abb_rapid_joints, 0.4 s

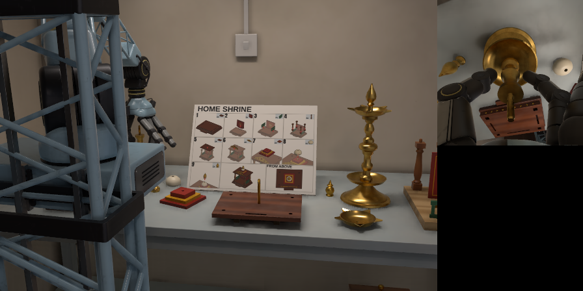R joints -36 52 -29 87 30 49 101, 780 225 119, 0 0 -100, -26 -97 0, 44, tips 0 -35 176, 30 123 159, 0 33 178, -30 124 157. Torso joints 556. Camera -702 -481 521, 93 26 -25, 26 -96 -2
MoveAbsJ [-36.1,52.1,-28.8,87.3,30.1,48.7,101.2], vmax, fine, tool0;
g_MoveTo 44.3;
Set_thumb [0.0,-34.9,175.8];
Set_index [30.3,122.6,158.9];
Set_middle [0.0,32.7,177.9];
Set_ring [-30.3,124.5,156.9];
Set_torso [555.5];

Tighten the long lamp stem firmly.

MoveAbsJ [-29.0,49.6,-17.9,87.5,19.3,45.8,63.2], vmax, fine, tool0;
g_MoveTo 44.9;
Set_thumb [0.0,-35.6,175.7];
Set_index [30.3,125.0,156.6];
Set_middle [0.0,33.5,177.8];
Set_ring [-30.3,124.2,157.3];
